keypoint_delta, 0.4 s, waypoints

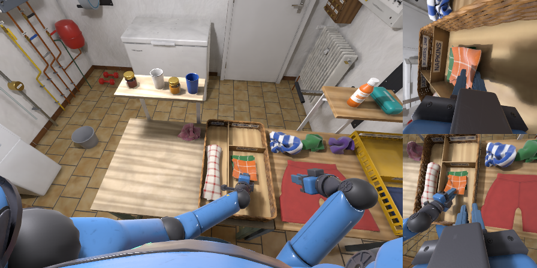R 362 633 250, -13 85 51, 98 5 17, 13. L 229 873 350, 32 67 67, -7 72 -69, 19. Base. Head 6 54. Camera 918, 0 81 58, 100 0 0

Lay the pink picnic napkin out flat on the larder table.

R500500500 L486466483500511483500516488 B500500500
